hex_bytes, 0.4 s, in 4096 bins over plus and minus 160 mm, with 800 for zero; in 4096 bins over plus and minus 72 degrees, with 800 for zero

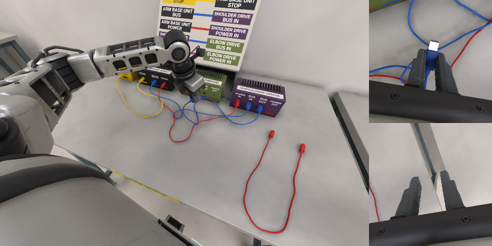R 510 255 48, 17 94 29, 87 0 -50, 30. L 37 339 423, 27 94 20, 60 0 -80, 15. Base. Head 30 49. Camera 428, 0 75 66, 100 0 0

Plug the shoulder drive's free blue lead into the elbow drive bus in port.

800800800800800800BA98A06618F08A480A64EFFF800800800800800
